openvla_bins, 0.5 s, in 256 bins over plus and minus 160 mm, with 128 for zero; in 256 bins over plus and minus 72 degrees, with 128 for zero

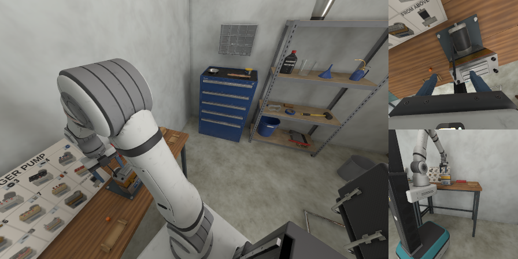R -368 191 581, 12 81 57, 60 -52 61, 80. Base. Head -51 40. Camera 1496, 0 -76 -64

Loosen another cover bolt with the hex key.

130 126 129 128 126 133 93 128 128 128 128 128
